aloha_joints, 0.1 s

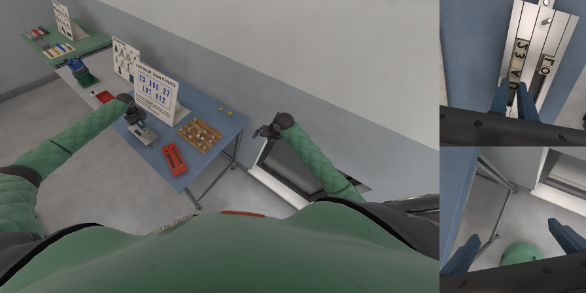R joints 0 39 -14 126 35 -92 44, 583 -309 107, 28 8 -96, -18 -98 -13, 110. L joints 41 50 -54 87 61 -84 73, 786 429 53, 0 0 -100, -69 72 0, 15. Torso joints 914. Base. Camera 130 -6 798, 52 -5 -85, -10 -99 0
[0.720, 0.875, -0.949, 1.518, 1.065, -1.458, 1.267, 0.14, -0.006, 0.675, -0.252, 2.194, 0.603, -1.613, 0.766, 1.00, 0.914, 0.000, 0.000, 0.000]

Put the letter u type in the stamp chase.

[0.727, 0.873, -0.968, 1.510, 1.068, -1.444, 1.269, 0.08, -0.005, 0.676, -0.252, 2.194, 0.604, -1.615, 0.767, 1.00, 0.913, 0.000, 0.000, 0.000]
